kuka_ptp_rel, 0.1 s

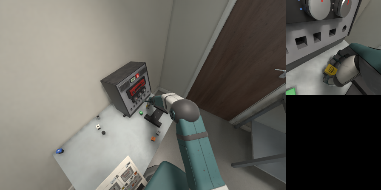R joints -54 54 85 8 31, 431 553 35, -25 18 -95, 86 48 -14, 38, tips 15 21 125, 21 73 126, 4 74 126. Torso joints 598. Base. Head 42 48. Camera -2 226 789, 50 45 -74, 67 -74 0

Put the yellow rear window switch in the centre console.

GRIP(33.0)
SET_thumb({thumb_x 0.0, thumb_y 6.6, thumb_z 0.0})
SET_index({index_x 0.0, index_y -6.6, index_z 0.0})
SET_middle({middle_x 0.0, middle_y -6.6, middle_z 0.0})
